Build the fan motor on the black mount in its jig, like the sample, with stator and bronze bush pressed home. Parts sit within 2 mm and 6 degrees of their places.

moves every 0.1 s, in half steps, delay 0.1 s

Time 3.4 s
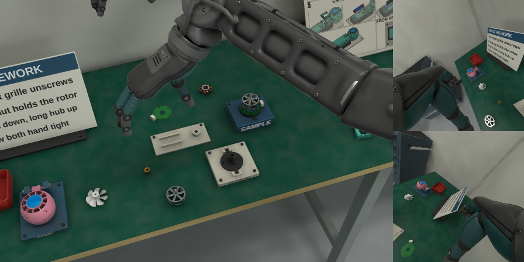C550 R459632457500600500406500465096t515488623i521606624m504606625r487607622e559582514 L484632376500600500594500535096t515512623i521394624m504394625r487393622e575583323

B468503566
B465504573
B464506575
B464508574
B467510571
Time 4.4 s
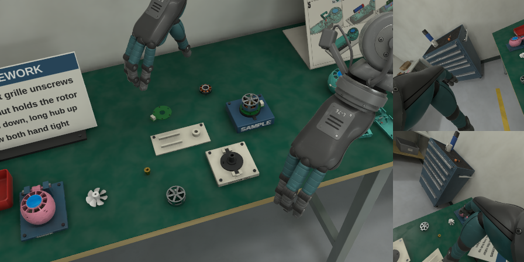C550 R484632405500600500430500428096t515488623i521606624m504606625r487607622e550582498 L541632342500600500570500572096t515512623i521394624m504394625r487393622e646583333

hold
hold
hold
hold
hold
Ri499500500m500495500r500499500
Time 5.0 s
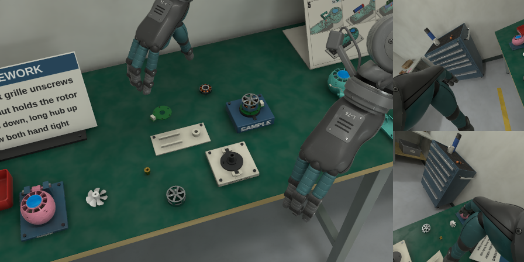C550 R484632404500600500430500428096t515488623i521606624m504606625r487607622e550582498 L541632342500600500569500572096t515512623i521394624m504394625r487393622e646583333

Ri497500500m500471496r500482501
Ri495500500m501447477r501452490
Rm502448460r502438461
Ri497500500m502470456r502457450
Rr502484462
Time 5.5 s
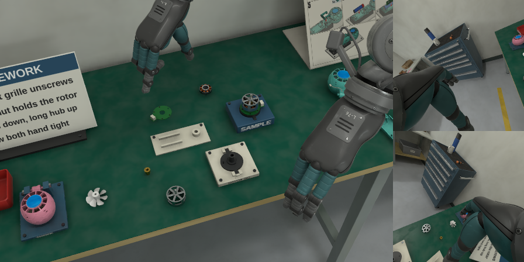C550 R484632404500600500430500428072t515488623i516604624m506545586r489542586e550582498 L541632342500600500569500572096t515512623i521394624m504394625r487393622e646583333

Rm500499489r501498481
Rm500499497r500500492
R499500502t500504501i500493501
R493508514500504500500t500512501i500484501r500500498
R484518532500512500500t500513501i500485501
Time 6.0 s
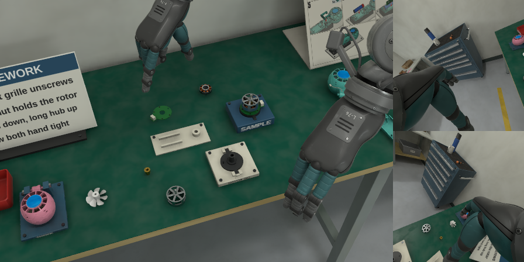C550 R483632405500600500430500429062t515493624i515596625m506543575r490540567e550582499 L541632342500600500569500572096t515512623i521394624m504394625r487393622e647583333

R478536547500528500500t500513500i500487500
R475550553500542500500t500512500i500487500
R475562553500554500500t500513500i500488500
R475570553502562501500t500513500i500488500
R477576549502564501500t500511500i500488500
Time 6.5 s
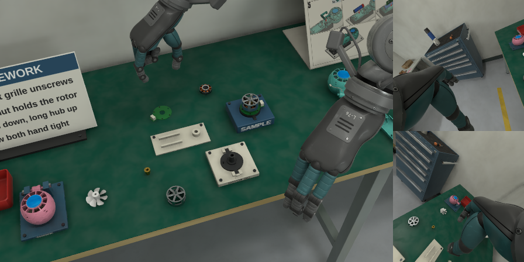C550 R477646419500600500408500461031t515514624i515576625m506543575r490540566e563587493 L541632342500600500569500572096t515512623i521394624m504394625r487393622e646583333

R478580547502564501500t500509500i500490500e541528433
R478580543502566501500t500509500i500495500e509518451
R480580539501566503500t500501499i500497499e490512459
R479580536501564503500t501514496i502483495m500500498r500500498e474510459
R481584537500564500500t500503500i500499500m500501500r500501500e460506459
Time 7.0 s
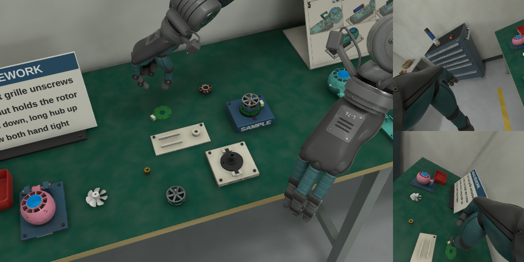C550 R472667430500600500402500519012t515525623i516562624m506543574r490540566e565592480 L541632342500600500569500572096t515512623i521394624m504394625r487393622e646583333

R479584536500564500500r500500501e450504452
R480582535502564501500t500499501i500503501m500500501r500500501e444502442
R484582530502560501500t501515496i502485495m500500497r500500498e443500435
R486578527502552501500t500500501i499502501m500499500r500499500e438494437
R491566522500536500500t499496501m500500501r500500501e444490447
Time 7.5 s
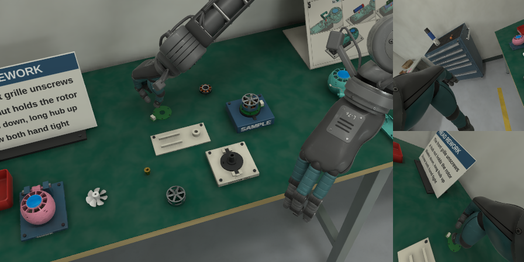C550 R467689438500600500426500567000t516536622i517555623m506544573r490540565e550592465 L541632342500600500569500572096t515512623i521394624m504394625r487393622e647583333

R492548516500520500500t499492502r500500501
R495528509500508500500
hold
hold
R500500500
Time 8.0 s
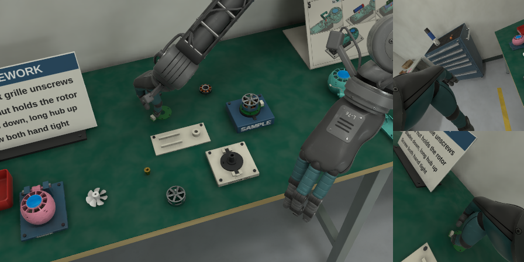C550 R466696441500600500432500573012t515528624i515565626m506544575r490540566e545591459 L541632342500600500569500572096t515512623i521394624m504394625r487393622e646583333

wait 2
R500508500
R500516500
R499522497
R501522498
R501518498
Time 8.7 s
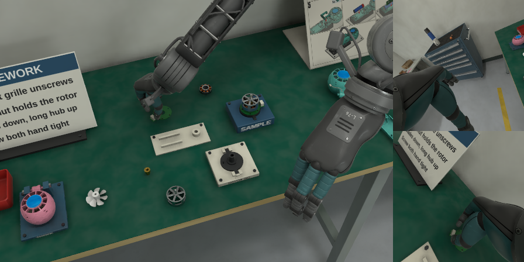C550 R466699440500600500432500573012t515528624i515565626m506544575r490540566e541589455 L541632342500600500569500572096t515512623i521394624m504394625r487393622e647583333

R503514499
R501508498
hold
hold
hold
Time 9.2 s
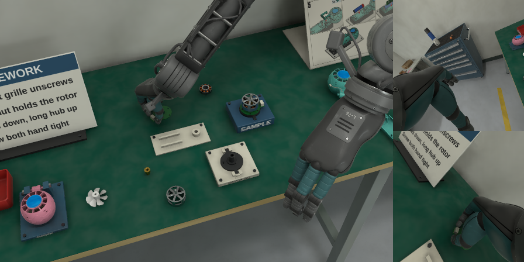C550 R466701440500600500432500573012t515528624i515565626m506544575r490540566e539588452 L541632342500600500569500572096t515512623i521394624m504394625r487393622e646583333

Rt500505500i500494500
hold
Rt500505500i501493500
Rt500504500i501493500
Rt500504500i501493500
Rt500502499i501495498
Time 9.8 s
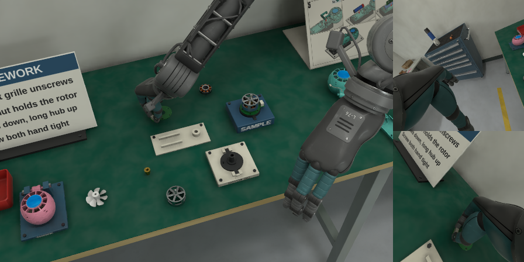C550 R466701440500600500432500573003t515533625i516558627m506544575r490540566e539588452 L541632342500600500569500572096t515512623i521394624m504394625r487393622e646583333

Rt501509497i502490496m500500498r500500498
Rt502515495i503486494m500500497r500500497
R500502500t502517495i503485494m500500497r500500497
Rt502517495i502484494m500500497r500500497
Rm500500497r500500497
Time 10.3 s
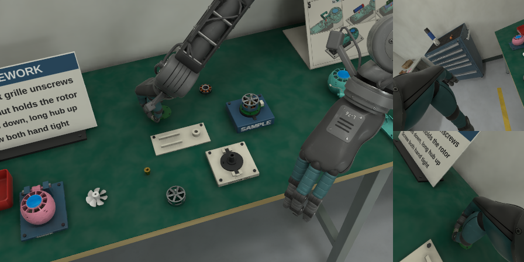C550 R466702440500600500432500573001t515533624i517556626m506544571r490540562e539588452 L541632342500600500569500572096t515512623i521394624m504394625r487393622e647583333

Rm500500497r500500497
Rm500500497r500500497
R502492501
R503478499500496500500m500500497r500501497
R510464494500482500500
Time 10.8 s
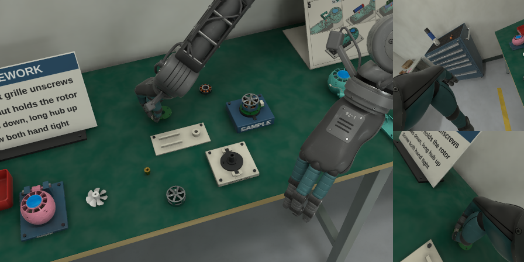C550 R466700440500600500431500573001t515534624i516556626m506544567r490541558e542589455 L541632342500600500569500572096t515512623i521394624m504394625r487393622e646583333

R525456486500464500500m500500497
R539460477500450500500m500500497r500501499
R544470471500440500500
R543480468499436502500
R545486469499436502500e521488574
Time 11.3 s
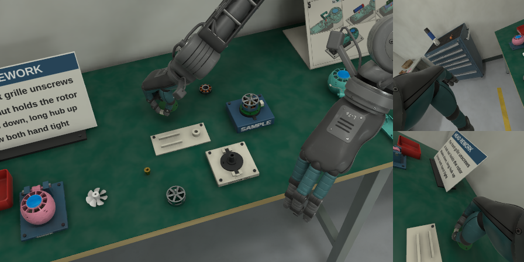C550 R475691434500600500407499536001t515534624i516556626m507544563r490542556e556592475 L541632342500600500569500572096t515512623i521394624m504394625r487393622e647583333

R545488469500438500500
R545486469500436500500
R545488469498436499500
R547492470498436499500
R544494471498438499500
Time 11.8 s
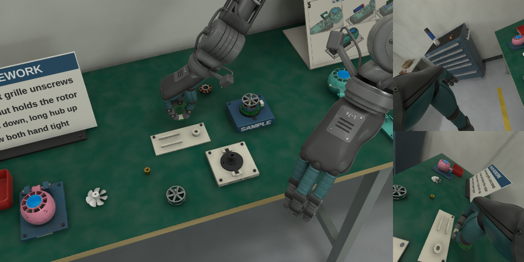C550 R487688426499600500402499479001t515534624i516556626m507544563r490542556e556587491 L541632342500600500569500572096t515512623i521394624m504394625r487393622e647583333

R544494471498438499500e455468544
R543496473498436499500
R543496473498436499500
R546498472498438499500
R547500470498438499500
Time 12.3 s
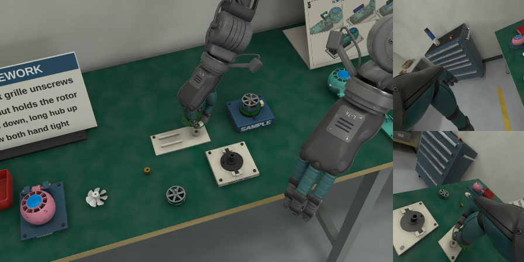C550 R500686418499600499429499429001t515534624i516556626m507544563r490542556e543579499 L541632342500600500569500572096t515512623i521394624m504394625r487393622e647583333

R545500469498436499500
R542498470500436500500
R541498472501438498500
R544502471499438497500
R543504468499438497500
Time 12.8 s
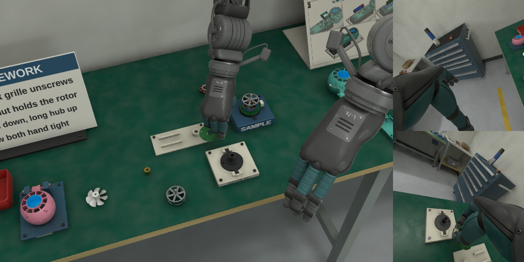C550 R512687410500600499479499402001t515534624i516556626m507544563r490542556e523571493 L541632342500600500569500572096t515512623i521394624m504394625r487393622e647583333

R548508468500440500500
R540512471500450500500t504516495m500501500r500501500
R531518480501468498500
R515516488501484498500
R507510495
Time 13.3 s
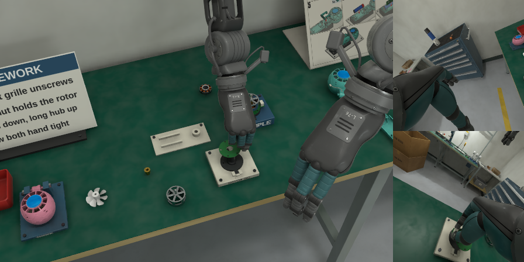C550 R522690404501600499516499401002t517534624i516556626m507545563r490543556e513568478 L541632342500600500569500572096t515512623i521394624m504394625r487393622e646583333

Rt501516494
hold
hold
hold
R501502498498490504500
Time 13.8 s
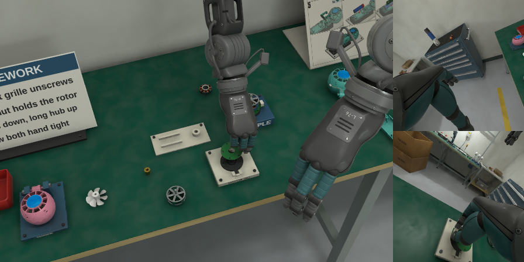C550 R522690404501600499516499401002t517534624i516556626m507545563r490543556e513568477 L541632342500600500569500572096t515512623i521394624m504394625r487393622e646583333

R499506497497480505500
R500508496497476505500
R497508496497478505500t500515495
R500506500498486504500
R500504500
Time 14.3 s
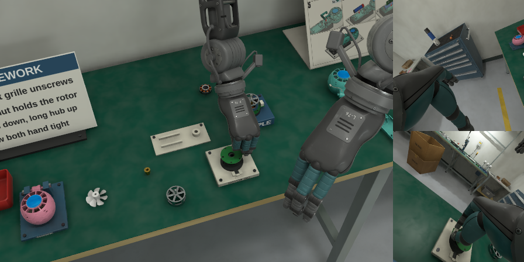C550 R522692403497600496533497406002t516534624i516556626m507545563r490543556e511567473 L541632342500600500569500572096t515512623i521394624m504394625r487393622e646583333

R501504498
R501506498
R500504500
hold
hold
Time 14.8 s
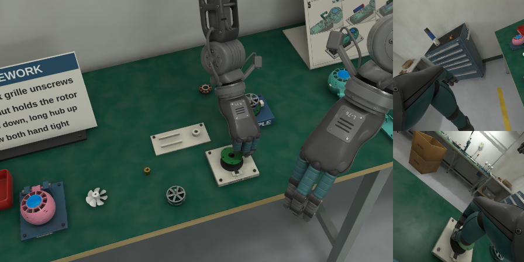C550 R522693403497600496533497406002t516534624i516556626m507545563r490543556e512568472 L541632342500600500569500572096t515512623i521394624m504394625r487393622e646583333

hold
hold
R501500503
R503500504
R503500504
hold
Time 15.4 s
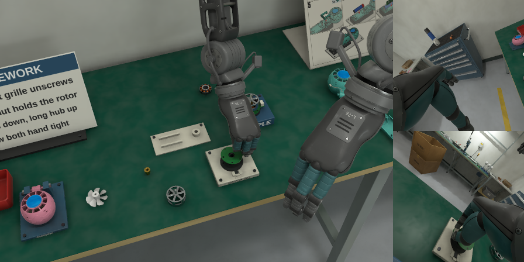C550 R522693404497600496533497406002t515534624i516556626m507545563r490543556e512568473 L541632342500600500569500572096t515512623i521394624m504394625r487393622e646583333

R500500500498504499500
R500500500499508497500
R500502500500510496500
R497500496498508495500
hold
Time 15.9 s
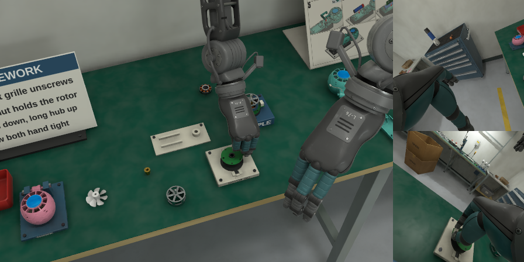C550 R522693403500600496528496404002t515534624i516556626m507545563r490543556e513569474 L541632342500600500569500572096t515512623i521394624m504394625r487393622e646583333

hold
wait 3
R503504499499502502500
R503508499498502504500
R504512502498500504500
R500514500
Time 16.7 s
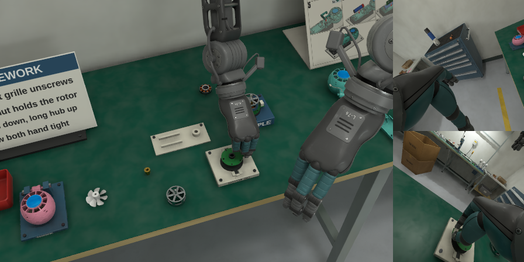C550 R522694403499600495526495404002t515534624i516556626m507545563r490543556e515571475 L541632342500600500569500572096t515512623i521394624m504394625r487393622e647583333

R498512499
R498510499
R500506500
R500504500
hold
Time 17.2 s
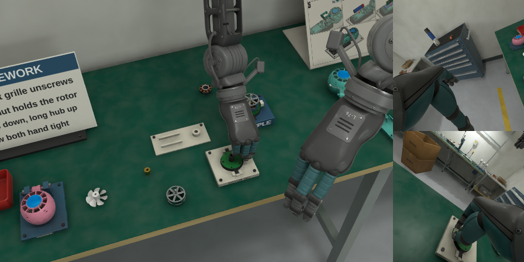C550 R522697403498600494527495404002t515534624i516556626m507545563r490543556e516573473 L541632342500600500569500572096t515512623i521394624m504394625r487393622e646583333

hold
hold
hold
hold
R500502500t500508498i501491497
Rt501500500i500499500
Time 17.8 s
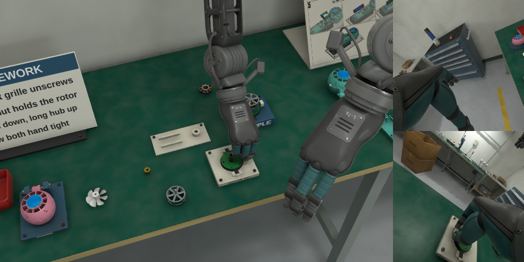C550 R522697403498600494527495404002t515534624i516556626m507545563r490543556e517573473 L541632342500600500569500572096t515512623i521394624m504394625r487393622e646583333

Rt500498500i500502500
Rt500496500i499504500
R500498500t500490500i499512499m500500502r500499502
R500494500t500481500i499521499m500499506r500499505
R500480500t500488500i500516499m500499504r500499505
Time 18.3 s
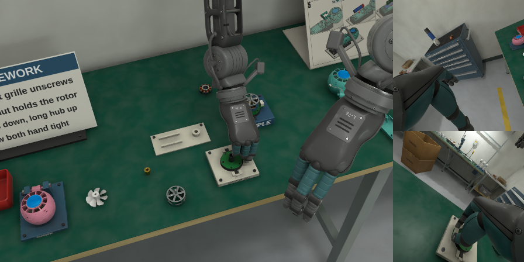C550 R522697403498600494527495404014t515526625i515565626m507545564r490542557e516572474 L541632342500600500569500572096t515512623i521394624m504394625r487393622e647583333

R496466507i500508500m500498505r500499506
R487464534m500500505r500499505
R475474566500498500500m500500506r500499504
R464484596503496499500r500499502
R458492613504496497500
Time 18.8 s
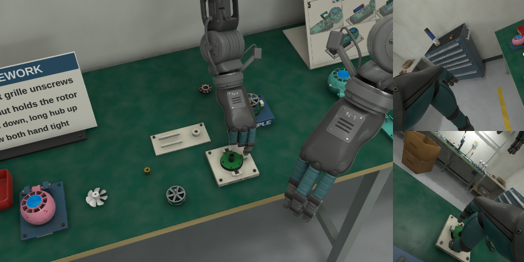C550 R519690413498600494528495404029t515516624i515577626m507544573r490541565e512564484 L541632342500600500569500572096t515512623i521394624m504394625r487393622e647583333

R454498625504494497500
R454506629504494497500
R452508628504494500500
R457510624504494500500
R462514609
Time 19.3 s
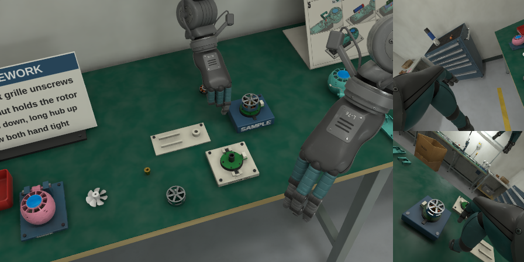C550 R507690445499600498532498405029t515516624i515577626m507544574r490540566e512558494 L541632342500600500569500572096t515512623i521394624m504394625r487393622e647583333

R470518590503496499500
R479524563
R485526542503498499500
R493518519
hold
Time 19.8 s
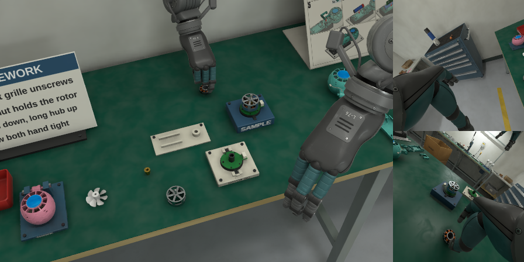C550 R500695464500600500535500406029t515516624i515577626m507544574r490540566e516563493 L541632342500600500569500572096t515512623i521394624m504394625r487393622e646583333

hold
hold
R502508501
R502516501
R504520497
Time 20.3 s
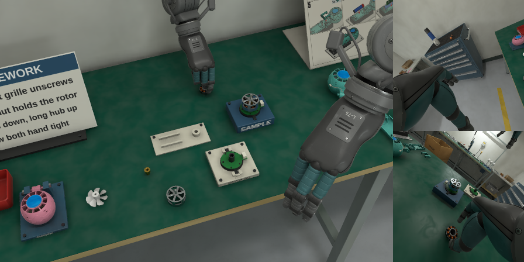C550 R500697464500600500535500406029t515516624i515577626m507544574r490540566e517565491 L541632342500600500569500572096t515512623i521394624m504394625r487393622e646583333

R502520496
R500518500
R500514500
R498508499
hold
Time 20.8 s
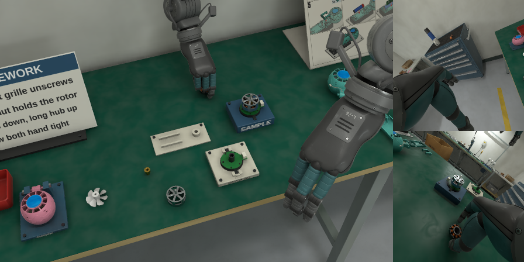C550 R501701464500600500535500406029t515516624i515577626m507544574r490540566e519570488 L541632342500600500569500572096t515512623i521394624m504394625r487393622e646583333

hold
hold
Rt500505500i500494500
hold
Rt500505500i500494500
Rt500504500i500494500
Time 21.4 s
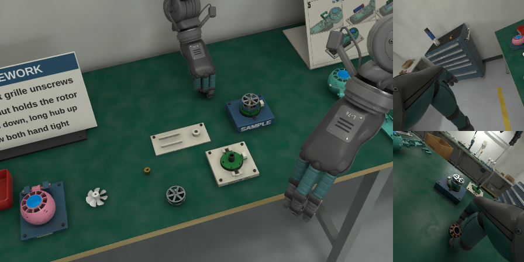C550 R501701464500600500535500406022t515521624i515572626m507544574r490540566e519570487 L541632342500600500569500572096t515512623i521394624m504394625r487393622e646583333

Rt500504500i500494500
Rt500504500i500494500
Rt500504499i501495499
Rt501513497i502487496m500500497r500500498
Rt501521494i503479493r500500497
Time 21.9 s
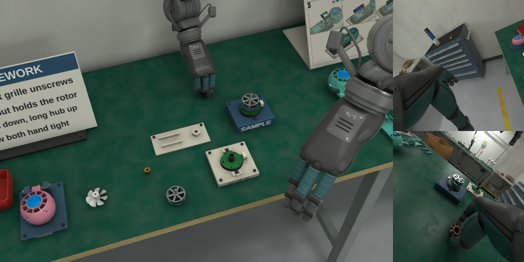C550 R501701464500600500535500406017t515523624i515567626m507544574r490540565e519570487 L541632342500600500569500572096t515512623i521394624m504394625r487393622e647583333

Rt502523493i503478492m500500497r500500497
Rt502524493i503477492m500500497r500500497
Rm500500497r500500497
Rm500500497r500500497
Rm500500497r500500497
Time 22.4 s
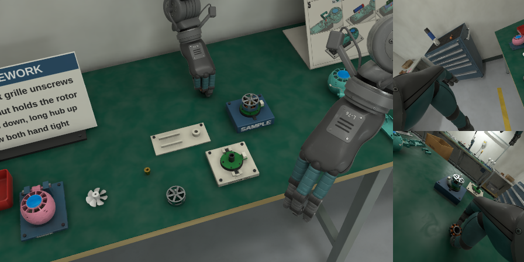C550 R501701464500600500535500406016t515524624i515566625m507544569r490540560e519570487 L541632342500600500569500572096t515512623i521394624m504394625r487393622e646583333

hold
R500492500m500500497r500501498
R500478500
R501464489m500500497r500501498
R507454470500498500500
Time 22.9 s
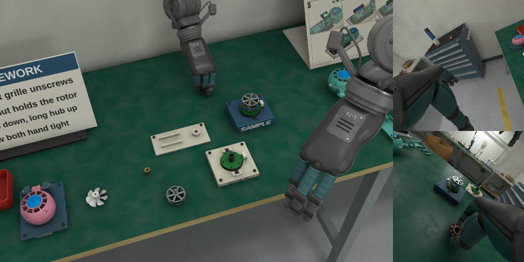C550 R501697463500600500535500406016t515524624i515566625m507544564r490541557e516565491 L541632342500600500569500572096t515512623i521394624m504394625r487393622e647583333

R514454442498496499500
R520460418498496499500m500501499r500502499
R525468398500496500500
R528476388500494500500
R528484384500494500500
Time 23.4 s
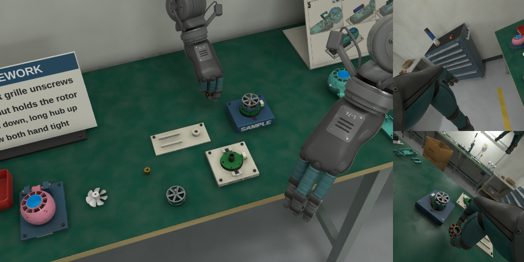C550 R506688441500600500538500408017t515524624i515566625m507545563r490543555e509557491 L541632342500600500569500572096t515512623i521394624m504394625r487393622e647583333

R527490381498494499500
R524494382498494499500
R522500388500494500500
R521504398
R520508413500496500500
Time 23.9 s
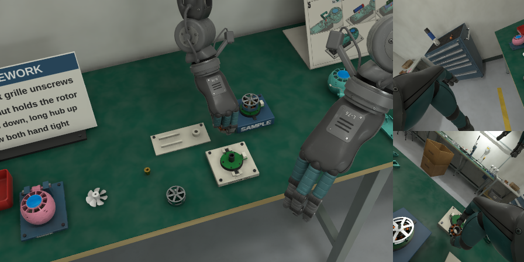C550 R513687412500600500543500410017t515524624i515566625m507545563r490543555e505560474 L541632342500600500569500572096t515512623i521394624m504394625r487393622e646583333

R517514437
R510520458
R505518478
R502508492
hold
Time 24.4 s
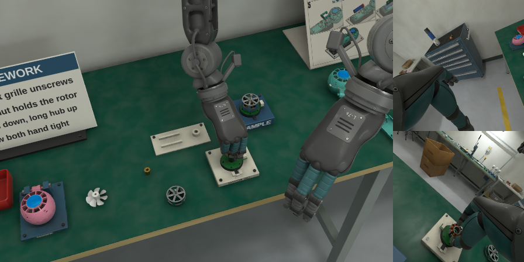C550 R515691401500600500544500410017t515524624i515566625m507545563r490543555e507564465 L541632342500600500569500572096t515512623i521394624m504394625r487393622e646583333

hold
hold
R500500500
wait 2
R498500499
R496502498501504498500
R496506498502504496500
R498510499
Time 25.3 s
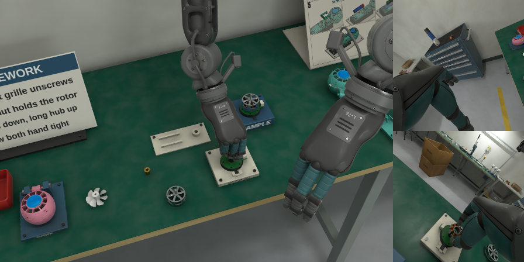C550 R515691401501600500542500409017t515524624i515566625m507545563r490543555e508565464 L541632342500600500569500572096t515512623i521394624m504394625r487393622e647583333

R500510500
R500510500
R500512500
R500512500
R500512500
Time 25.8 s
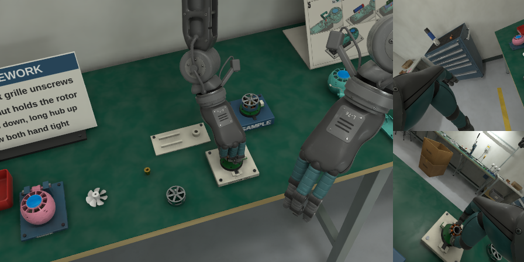C550 R515694401502600500542500409017t515524624i515566625m507545563r490543555e510567462 L541632342500600500569500572096t515512623i521394624m504394625r487393622e646583333

R498512499
R498512499
R500512500
R500512500
R500512500
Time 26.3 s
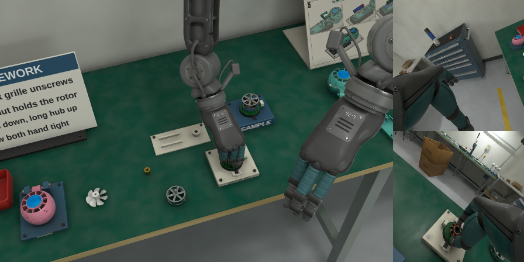C550 R514697401502600500542499409017t516524624i515566625m507545563r490543555e512569461 L541632342500600500569500572096t515512623i521394624m504394625r487393622e646583333

hold
R500506500
R499502502
R499500502
R500500500
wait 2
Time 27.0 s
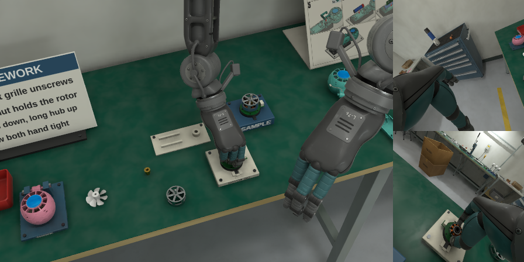C550 R514696401501600500542500409017t516523624i515567625m507545563r490543555e511569461 L541632342500600500569500572096t515512623i521394624m504394625r487393622e647583333

R500500500t500513497i502488497
Rt500501500i500499500
R500498500t500498500i500502500
Rt500496500i500504500
R499496502t500493500i500508500m500499502r500499502
R499494502i500508500m500499506r500498506
R499480502500502500500t499498500i500505500r500497506
R493468501500506500500m499500506r500498506
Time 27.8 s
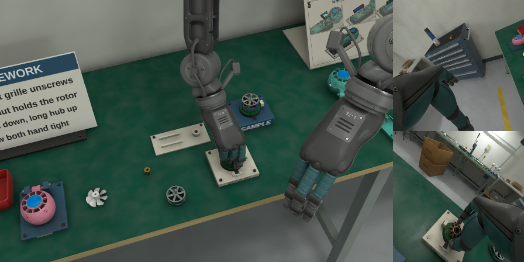C550 R514695401501600500542500409029t515516624i515576625m507544567r490542559e510567463 L541632342500600500569500572096t515512623i521394624m504394625r487393622e646583333

R466466496500522500500t500501500m499500506r500499505
R443472493500542500500
R437482495500556500500m500500503
R441490497500564500500r500500501
R444496496499566502500
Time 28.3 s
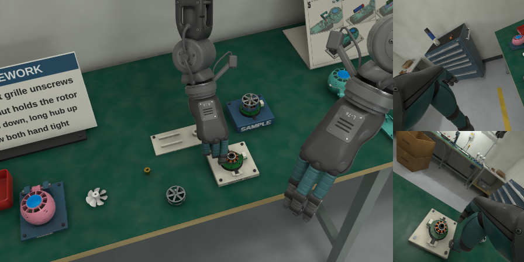C550 R503688400501600500511500401028t515517624i515576625m506544574r490540565e508564471 L541632342500600500569500572096t515512623i521394624m504394625r487393622e647583333

R440498494499566502500
R437500497501566503500
R437500495501566503500
R439502496499566502500
R439504496499566502500
